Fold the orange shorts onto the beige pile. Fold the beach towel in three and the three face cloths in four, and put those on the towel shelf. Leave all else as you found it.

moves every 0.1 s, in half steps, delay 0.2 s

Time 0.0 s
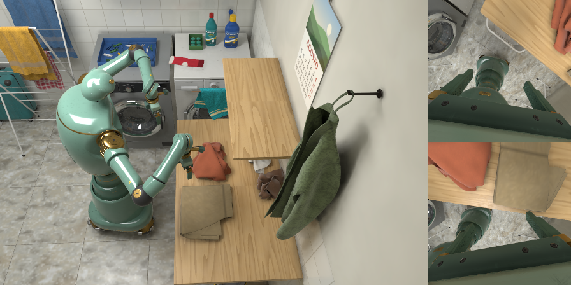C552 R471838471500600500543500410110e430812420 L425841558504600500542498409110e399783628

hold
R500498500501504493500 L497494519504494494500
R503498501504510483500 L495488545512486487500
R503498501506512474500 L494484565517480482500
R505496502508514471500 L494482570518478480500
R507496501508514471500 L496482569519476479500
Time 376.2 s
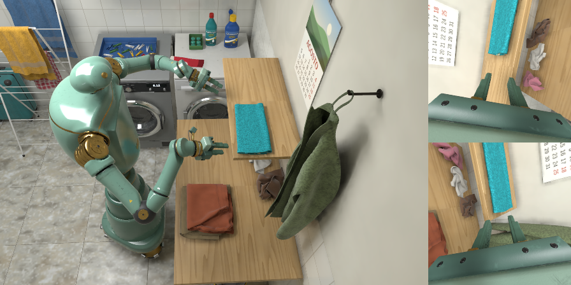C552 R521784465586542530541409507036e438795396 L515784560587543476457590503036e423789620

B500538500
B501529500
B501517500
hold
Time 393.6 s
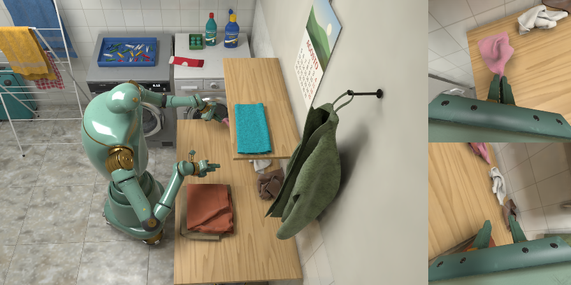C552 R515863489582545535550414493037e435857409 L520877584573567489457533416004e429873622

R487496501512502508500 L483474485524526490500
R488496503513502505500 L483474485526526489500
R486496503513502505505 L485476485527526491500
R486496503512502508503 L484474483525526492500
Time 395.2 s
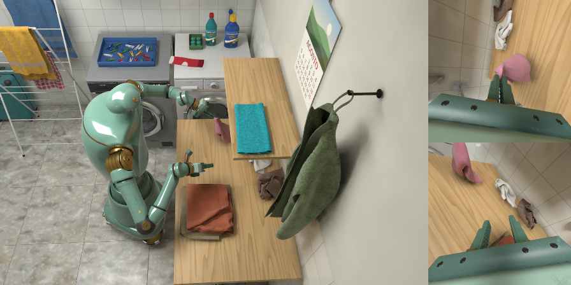C552 R504860492574548547566436462040e429855405 L511851572581556485444583504004e438859631

R488498503512502508500 L491462478529520490500
R488498503514502507500 L489460479528520489500
R486496503514504507500 L489462479530522488500
R486494503512504508500 L490462480528522489500
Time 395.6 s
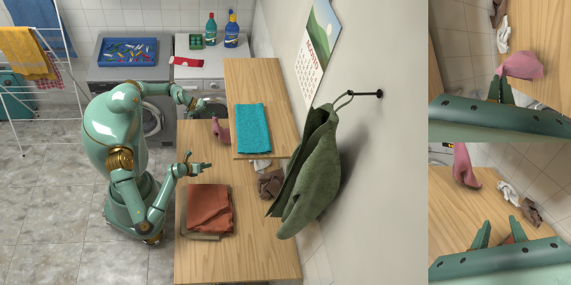C552 R501860493572547551570445454040e427855404 L509842567583553484454583532004e444852630

R487494505513502510500 L488462481528520489500
R487496505513502510500 L489462483528520489500
R489498505513502510500 L493464483530520490500
R491498504512502508500 L497470486530518490500
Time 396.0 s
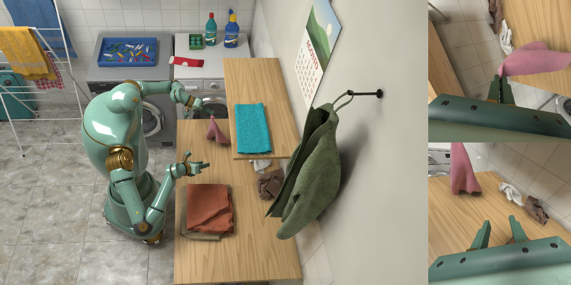C552 R499859494570547554572454448040e426855404 L508834563585550482465578552004e447848629

R492496506513502510500 L499472487530516490500
R490496508511502511500 L498472486530516490500
R490496508511502511500 L498470486530516490500
R490496506511502511500 L497470486530516490500
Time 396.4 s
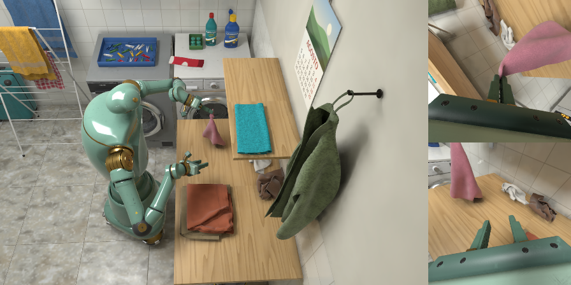C552 R497858495567547557574464443040e426855403 L508827561586548482478566572004e451842628

R490496506511502511500 L497472486530516490500
R490496506513502510500 L497472486532516489500e514478488
R490496506513502510500 L497472486532516489500e514480486
R490498506511502511500 L498472486530516490500
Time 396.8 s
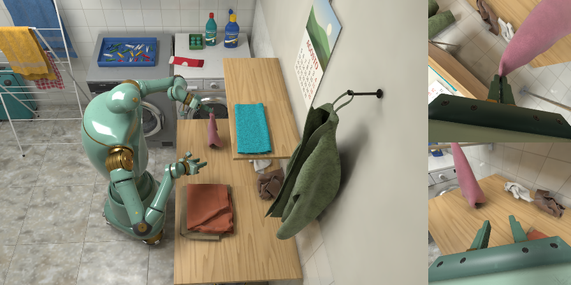C552 R494858497564548560575474439040e426855403 L508821557587546483491549587004e454836626

R490496506511504511500 L499472487530514490500
R490496508510504509500 L497472488530514490500
R490496508511502511500 L497470488530516490500
R490496508513502510500 L497470488530516490500
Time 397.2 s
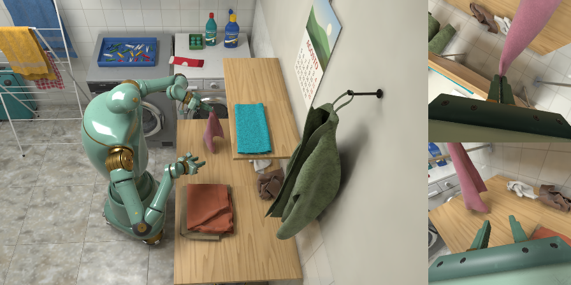C552 R492857498562548562575486436040e425855403 L508814554589543484504528596004e457831624

R490496506513502510500 L497470488530516490500
R490496506510502509500 L497472486529516490500
R493496505507500506500 L497482493519510494500
hold
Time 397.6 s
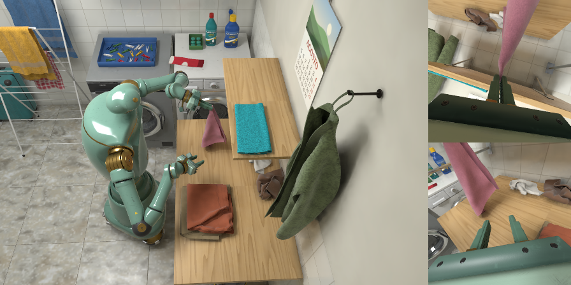C552 R490856500560547565575497434040e425856404 L508808551590541483517505598004e459825623

L498498501
hold
hold
hold
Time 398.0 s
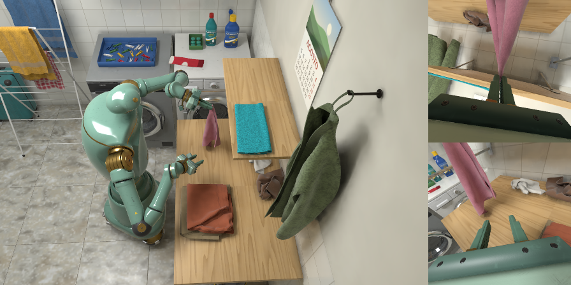C552 R490856501559547566575500434040e425856403 L507806550590540483519499598004e459823623

R500500500
hold
hold
hold
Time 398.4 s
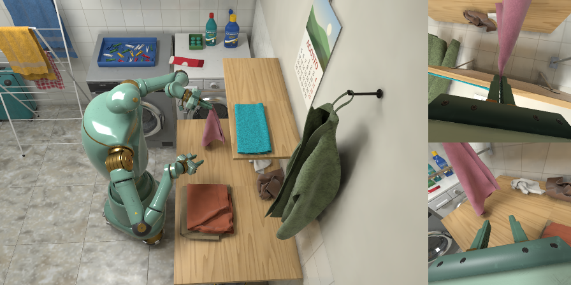C552 R490856501559547566575500434040e425856403 L507806550590540483519499598004e459823623

hold
hold
hold
hold
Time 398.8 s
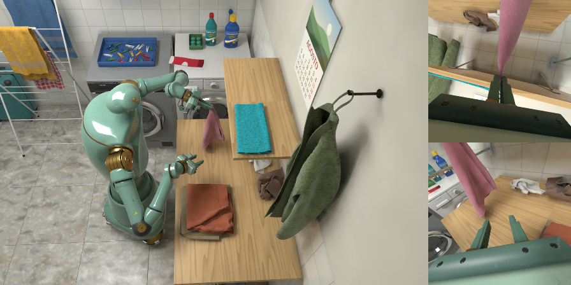C552 R490856501559547566575500434040e425856404 L507806550590540483519499598004e459823623

hold
hold
hold
hold
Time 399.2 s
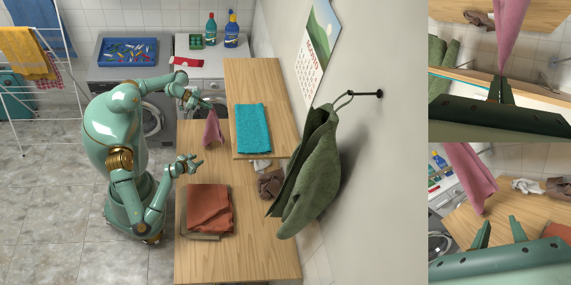C552 R490856501559547566575500434040e425856404 L507806550590540483519499598004e459823623

hold
hold
hold
hold
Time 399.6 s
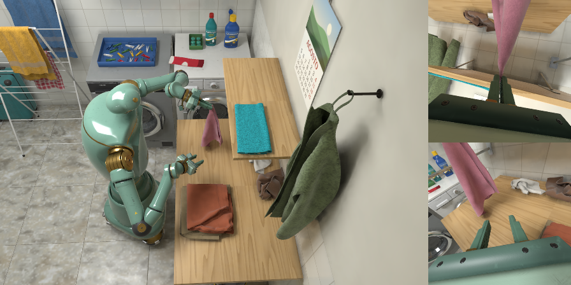C552 R490856501559547566575500434040e425856404 L507806550590540483519499598004e459823623

hold
hold
hold
hold
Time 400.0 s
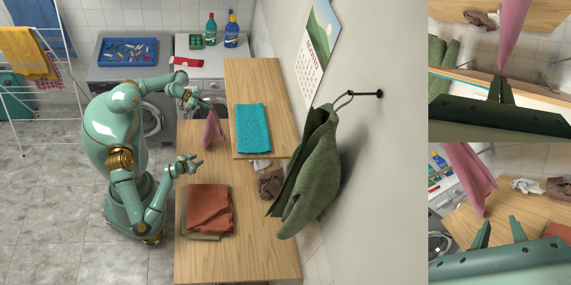C552 R490856501559547566575500434040e425856404 L507806550590540483519499598004e459823623

hold
hold
hold
hold
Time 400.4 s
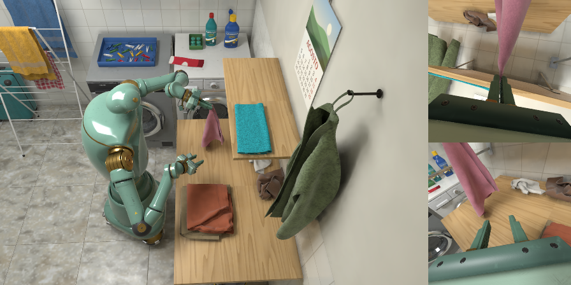C552 R490856501559547566575500434040e425856404 L507806550590540483519499598004e459823623

hold
hold
hold
hold
